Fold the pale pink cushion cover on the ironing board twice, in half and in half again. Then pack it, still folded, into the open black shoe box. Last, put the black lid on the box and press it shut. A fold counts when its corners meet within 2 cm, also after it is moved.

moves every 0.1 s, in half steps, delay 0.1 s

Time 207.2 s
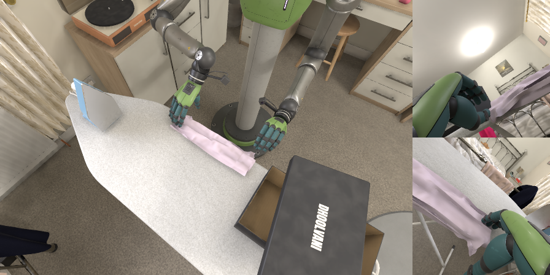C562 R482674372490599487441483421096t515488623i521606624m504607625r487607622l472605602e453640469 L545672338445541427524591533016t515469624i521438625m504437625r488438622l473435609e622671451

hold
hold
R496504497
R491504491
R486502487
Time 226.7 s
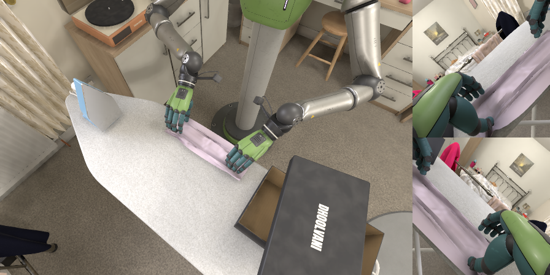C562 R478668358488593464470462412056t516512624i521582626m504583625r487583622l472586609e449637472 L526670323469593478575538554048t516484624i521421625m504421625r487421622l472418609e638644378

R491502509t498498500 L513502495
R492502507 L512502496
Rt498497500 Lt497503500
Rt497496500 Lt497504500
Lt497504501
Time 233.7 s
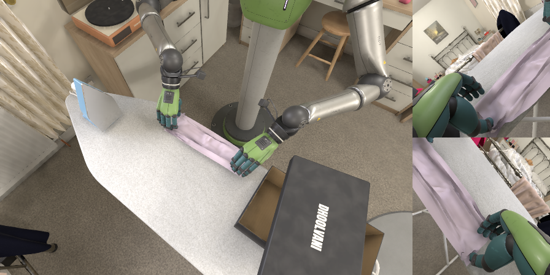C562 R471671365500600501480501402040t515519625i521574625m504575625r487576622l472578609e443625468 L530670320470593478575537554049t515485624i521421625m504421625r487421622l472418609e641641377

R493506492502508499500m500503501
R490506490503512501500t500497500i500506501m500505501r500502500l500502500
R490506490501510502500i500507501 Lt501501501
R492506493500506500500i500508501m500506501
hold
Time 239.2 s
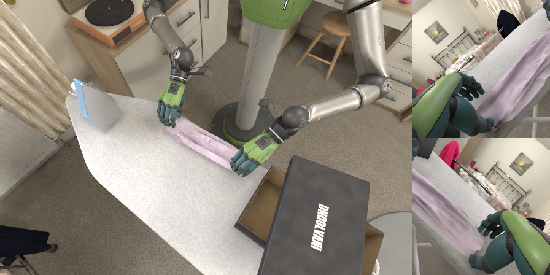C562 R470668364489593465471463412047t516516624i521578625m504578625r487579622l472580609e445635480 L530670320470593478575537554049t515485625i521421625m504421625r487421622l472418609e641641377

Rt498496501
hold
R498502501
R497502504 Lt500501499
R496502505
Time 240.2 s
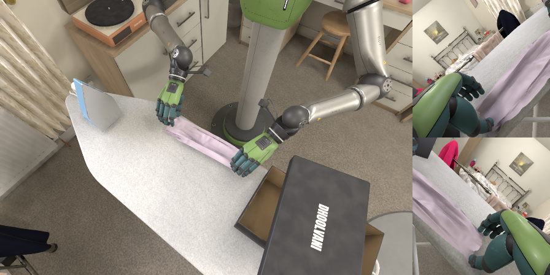C562 R470668365489593465471463412048t515515625i521578625m504578625r487579622l472580609e445634481 L530670320470593478575537554049t515486624i521421625m504421625r487421622l472418609e641641377

hold
R500496500t498497499 L501492497
R496478502504500500500 L501476493501500497500
R491468500510500497500t499500500 L502468487506502490500
R484476500521498493500t501502500 L508476485513504482500
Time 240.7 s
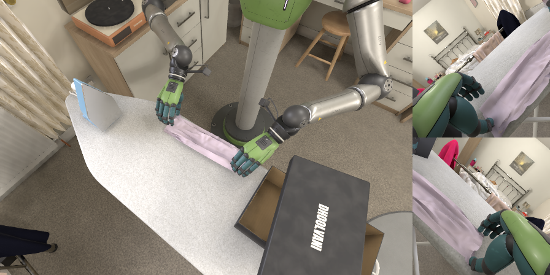C562 R469666366489593466471464411051t514512624i521578625m504578625r487579622l472580609e444633481 L530668319471593478576536554050t515486624i521421625m504421625r487421622l472418609e641640376

R480488502529496491500t501503500 L512488480518504474500
R479492502532496492500 L514494479519504472500
R481492503527496492500 L512494484517504477500
L507496492
L502498499503502496500
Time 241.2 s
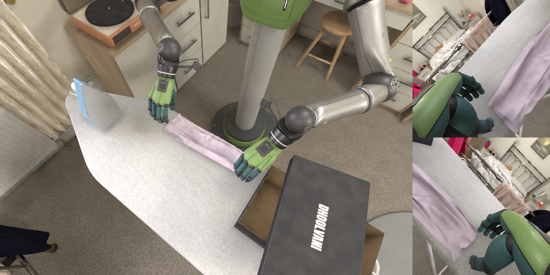C562 R464663367496599488471488405048t514515624i521578625m504578625r487579622l472580609e440624475 L534665315490599493582512555050t515486624i521421625m504421625r487421622l472418609e635631367

R500500500500500500500
L500500500
hold
R503498494496500502500 L500498504502500495500t500495500i500505500m500504500r500505500l500505500
R506498481487502505500 L498498513509504484500t500489500i500510500m500510500r500511500l500510500
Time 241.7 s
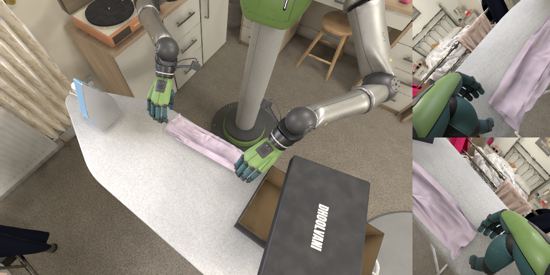C562 R464662367497599490472489405048t514515624i521578625m504578625r487579622l472580609e440624474 L534664315492600495583510555050t515486624i521421625m504421625r487421622l472418609e634630367

R510498472480502506500 L494496522514506476500t500496500i500501500m500501500r500505500l500506500
R511496469476502506500 L493494524517508473500t500501500i500501500m500500501l500501500
R509496470476504506500e512518496 L495494525516508471500t500498500i500504500m500503500r500503500l500503500
R509498470477504508500 L495496525516508471500i500505500m500505500r500504500
R507506476480502506500 L496500522515508474500i500505500m500505500
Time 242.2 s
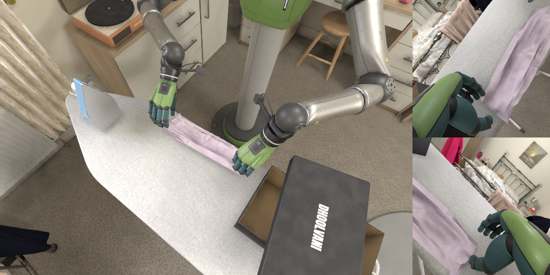C562 R466661360491596473471472409048t514515624i521578625m504578625r487579622l472580609e443628473 L534663321512599506585486550039t515481624i521427625m504426626r487428622l472425609e626626362

R505514484488502504500 L494510519514506479500t500499500i501500500m499500500
R502522492 L495520512509504486500t500495499i500503499m500501499
R503522496498500501500 L498530505t500499500i500501500m500501500
R500522500 L500530500t500499500m500501500
R498520501 L500528500t500495499i500503500m500502500
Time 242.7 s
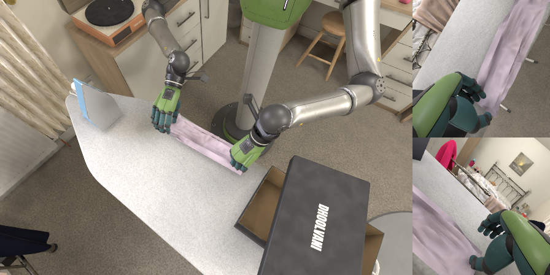C562 R467665355488593465471463412048t514515624i521578625m504578625r487579622l472580609e446633472 L534667325529595515584468544028t515475624i521433625m504431625r487431622l472429609e617624360

R500514500 L500522500t500499500i499500500m500501500
Lt500495499i500502499
Lt500502501i500498500
hold
hold
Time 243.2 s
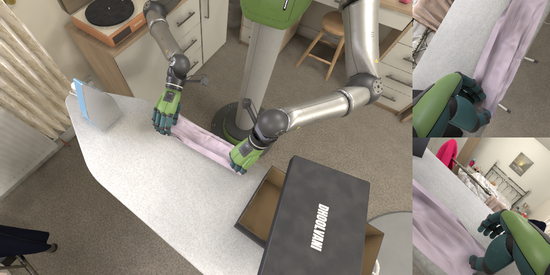C562 R467668355488593465471463412048t514515624i521578625m504578625r487579622l472580609e447634473 L534671325529595515584468544024t515472623i521434625m504432625r487431622l472429609e618626361

hold
R500502500 L500502500
hold
R500504500 L500502500
R500504500t501500501 L500502500
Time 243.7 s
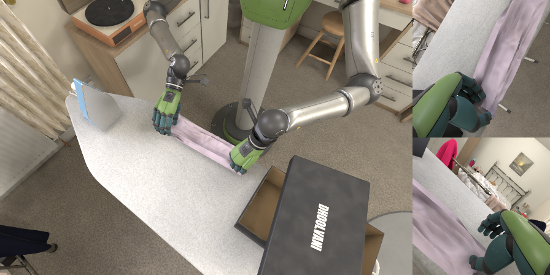C562 R467668355488593465471463412048t514515624i521578625m504578625r487579622l472580609e447634473 L534671325528595515584468544028t515474624i521432625m504432625r487431622l472429609e618626361

R500504500 L500504500
Rt501500501
hold
hold
Rt502500500 Li500499501
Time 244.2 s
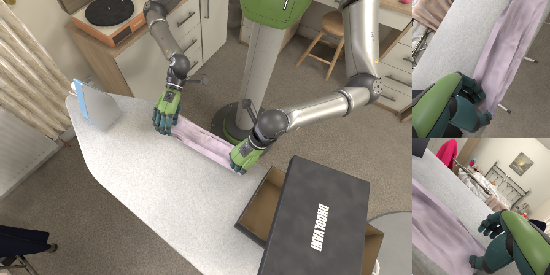C562 R467668355488593465471463412048t514515625i521578625m504578625r487579622l472580609e447634473 L534672325528595515584468544027t515474624i521432625m504432625r487431622l472429609e618626362

L500502500
hold
hold
Rt502499500 Li500498500
hold
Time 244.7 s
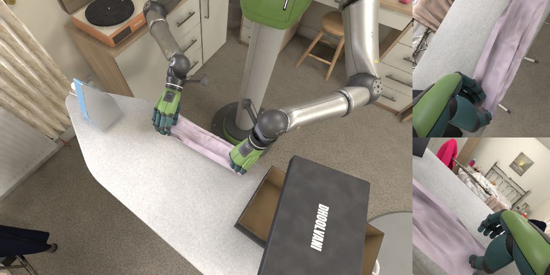C562 R467668355488593465471463412047t515516624i521578625m504578625r487579622l472580609e447634473 L534672325528595515584468544027t515475624i521433626m504432625r487431622l472429609e618626362

hold
Li501497500
hold
hold
L498502496
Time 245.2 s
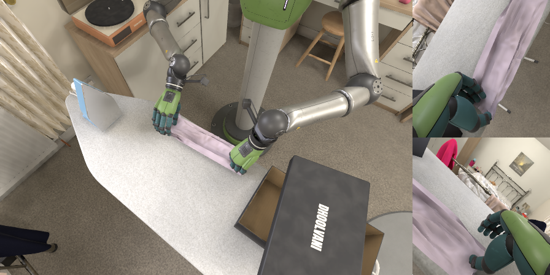C562 R467668355488593465471463412048t515515624i521578625m504578625r487579622l472580609e447634473 L534672325528595515584468544028t515475624i521432625m504432625r487431622l472429609e618627362

L493502492i500498501
L491502487i500497501
Rt502499500 L490502485
L490502485i500496501
L490502485
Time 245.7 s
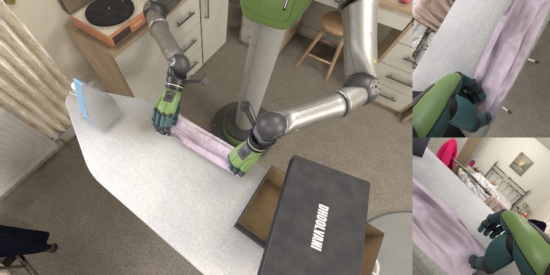C562 R467668355488593465471463412048t515515624i521578625m504578625r487579622l472580609e447634473 L532672323528595515584468544027t515475624i521433625m504432625r487431622l472429609e615626361

L492502486i500495501
Rt502499501
Li499495502
hold
R500506500 Li499494501
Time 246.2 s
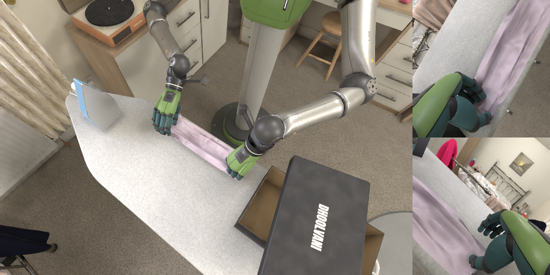C562 R467668355488593465471463412048t515516625i521578625m504578625r487579622l472580609e447634473 L531672321528595515584468544027t515475624i521433625m504432625r487431622l472429609e613625361

Li500494501
L499504498501498497500t500499500i501500500r500504500l500504500
L494502497504496491500t500495499i500504499m500501500r500507500l500508500
L491502496507496487500t500499500i500502500r500501500l500502500
Rt502498500 Lt500498500i500501500r500503500l500503500
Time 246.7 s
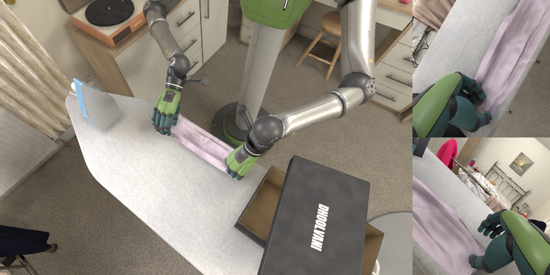C562 R467668355488593465471463412047t515516625i521578625m504578625r487579622l472580609e447634473 L530672320531594516583465544025t515473624i521434625m504432625r487435622l472432609e611625360

L500500500500498500500t500495499i500503500m500501500r500503500l500503500
Rt502498500 L503500501494500510500t500498500i500499500m500502500r500500499l500499500
L503502501491500516500t500497499i500502499m500501500r500503500l500503500
L504502503490500519500t500502500i500499500r500497500l500498500
Rt502498500 L504502503488500520500t500503501i500498501r500497500l500497500
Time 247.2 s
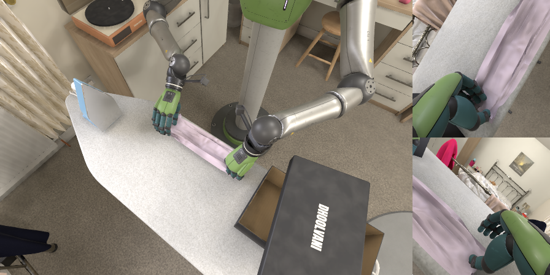C562 R467668355488593465471463412048t515516625i521578625m504578625r487579622l472580609e447634473 L530672320529594516583467546019t515469624i521437625m504435625r487437621l472435609e612626361

L508504502486502525500i500497501r500496500
L511504503484504529500t500504500i500496500m500497500r500495500l500495500
L512504505486504525500t500503500i500496500
L512504505491506521500t500503500i500496500m500497500r500497500l500497500
L508502502495506512500t500503500i500496500m500497500r500497500l500497500
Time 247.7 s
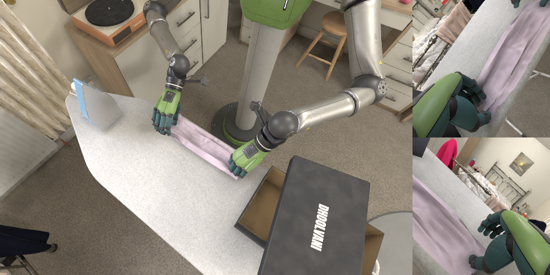C562 R467668355488593465471463412048t515515624i521578625m504578625r487579622l472580609e447634473 L531673321506600502588494546026t515474624i521433625m504433625r487432621l473430609e626631365

Rt502498500 L505502502498504505500
Lt500502500
hold
hold
L500502500498500501500
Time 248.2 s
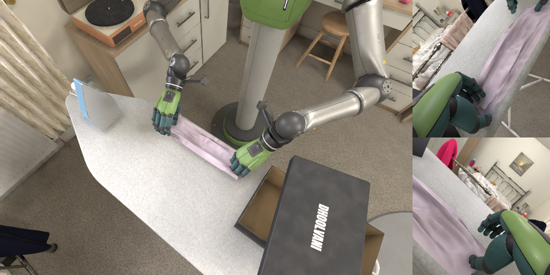C562 R467668355488593465471463412048t515515624i521578625m504578625r487579622l472580609e447634473 L532673321500600500590500544032t515477624i521429625m504430625r487429622l473427609e630632367

L501504502497500506500
L503506501495500512500
L503508501
hold
L500508500
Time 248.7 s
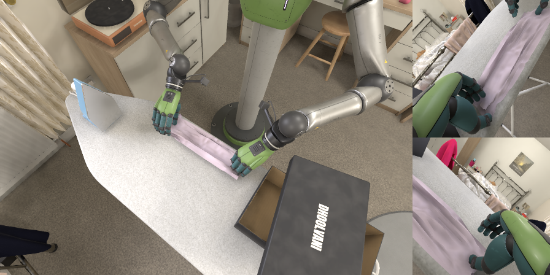C562 R467668355488593465471463412048t515515624i521578625m504578625r487579622l472580609e447634473 L532673321494600497590507543033t515477624i521429625m504430625r487429622l473427609e633633368

Rt501498501
L500506500
hold
hold
R500490500 L502484504
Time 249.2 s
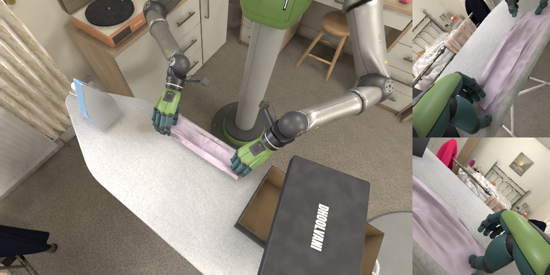C562 R467668355488593465471463412048t515515625i521578625m504578625r487579622l472580609e447634473 L532673321494600497590506543033t515477624i521429625m504430625r487429622l473427609e633633368

R503474501t502495500i500503500m500503500r500503500l500503500 L507462508t501503500i500497500m500496500r500497500l500496500
R507460510t500490500i500509500m500508500r500508500l500509500 L516444521t500509500i500491500m500491500r500491500l500491500
R513458520t499487499i500514500m500513500r500513500l501511499 L524446532t500514500i500486500m500486500r500488500l500487500
R521458527t499485499i500516500m500516500r500515500l501512497 L521464530495494507500t500517500i500484500m500484500r500486500l500488500
R525464530497502499500t499485499i500515500m500518500r500518500l501511496 L510486519492486515500t500518500i500483500m500483500r500484500l500484496
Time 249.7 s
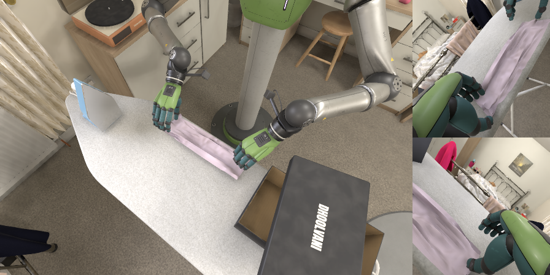C562 R468662357488593465471463412060t516508625i521584625m504584625r487584622l472587610e445632474 L534664325494600497590507543044t515482624i521423625m504424625r487423622l473421610e637630368

R520482525491508500500t500486499i500511500m500515500r500515500l499512494 L503500514491484521500t500516500i500483500m500482500r500484500l500485494
R515500519485512501500l499508496 L501504511489484522500t500515499i500484499m500484500r500481500l500487494
R517510514483514502500i500504499l499505497e517530516 L500508509489482522500t500511499m500489500l499492496
R516514512483514502500l500502499 L500508509487482523500
R517516514483514502500 L500510509487482523500
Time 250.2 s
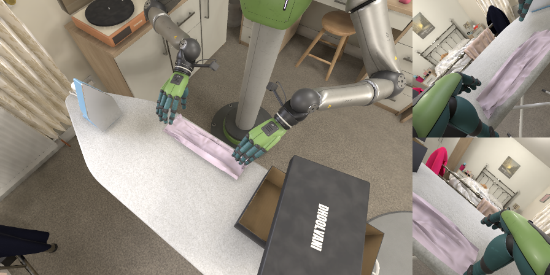C562 R474657363484589457464454419096t515488623i521602625m504606625r487606622l472603603e447637478 L536662329478596486580526554096t515510624i521395625m504396625r487395622l472397603e646636375

R517518516480514502500 L500510509487482523500
R517518514480514502500 L499510507489482522500
R517516514483514502500 L499510507489484522500
R517516514483514502500 L498512508487482523500
R517516514483514502500 L499510507487482523500
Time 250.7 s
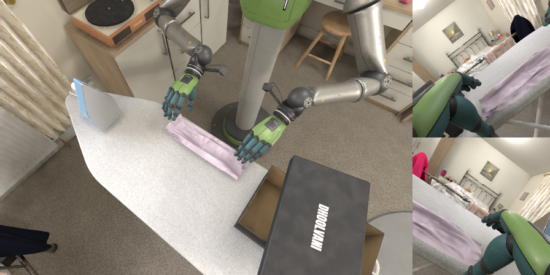C562 R478661366477581446456442431096t515488623i521605624m504606625r487606622l472604602e455647482 L535664331463589472564546561096t515512623i521396625m504394625r487393622l472396602e648648389

R514516513480514502500 L499512507487482523500
R512518509483514502500 L500512504487482523500
R507528505488510502500e524520503 L498514505489482522500
R504536500494506501500e516512500 L499518503490482519500
R499540494e512508501 L495534496492488511500
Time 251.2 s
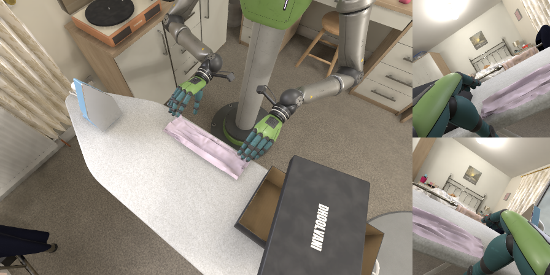C562 R481665369468571437450431447096t515488623i521606624m504606625r487606622l472604602e463654485 L534666332451575456542564564096t515512623i521396625m504394625r487393622l472396602e640664411

R495538491e509506500 L491550491
R493536490500500500500e506504499 L491552487
R493528492e505504497 L492540489
R497518495e504502498 L494524494
hold
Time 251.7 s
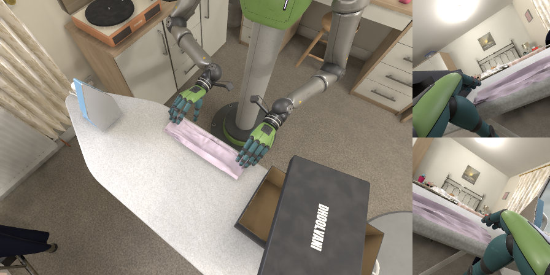C562 R480675367467570436449430450096t515488623i521606624m504606625r487606622l472604602e465656485 L532678331449570450534570563096t515512623i521396625m504394625r487393622l472396602e631669422

hold
hold
R498508501 L499508498
R498518501 L496518497
R500522500 L496522497
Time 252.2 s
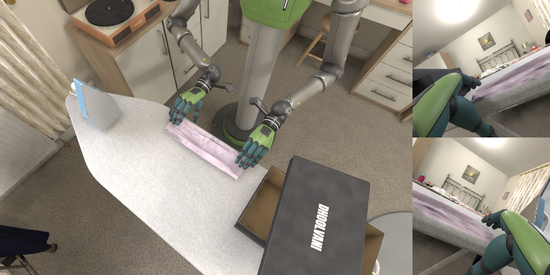C562 R480677367467570436449430450096t515488623i521606624m504606625r487606622l472604602e466656485 L532679330449570450534570563096t515512623i521396625m504394625r487393622l472396602e630669423

R500520500 L497520499
R501514502 L497512499
hold
hold
hold
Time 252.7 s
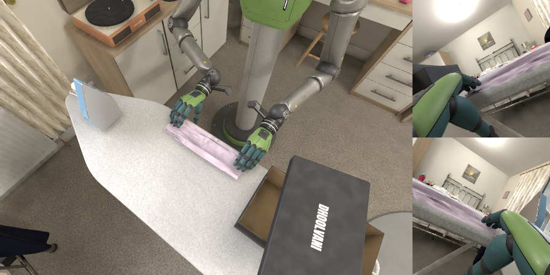C562 R480681367467570436449430450096t515488623i521606624m504606625r487606622l472604602e467657485 L531683330449570450534570563096t515512623i521396625m504394625r487393622l472396602e628670424

hold
L500502500
R498502501 L500504500
R498504501
R500504500 L502504499
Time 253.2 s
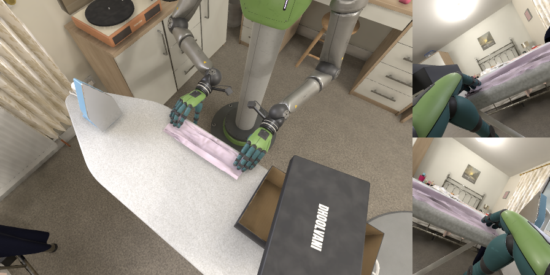C562 R480681367467570436449430450096t515488623i521606624m504606625r487606622l472604602e467657485 L531684330449570450534570563096t515512623i521396625m504394625r487393622l472396602e628670424

R502504499
L500502500
R500502500
hold
hold
